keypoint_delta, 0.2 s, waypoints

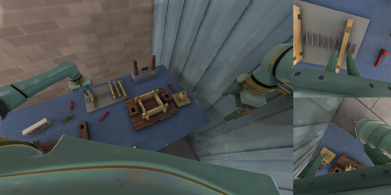R 328 353 193, 0 100 1, -34 0 -94, 110. L -389 538 387, 0 100 0, -91 0 -42, 23. Base. Camera 615, 0 84 55, 100 0 0

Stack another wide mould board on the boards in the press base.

R500501500 L500534499500501499500501499 B500500500
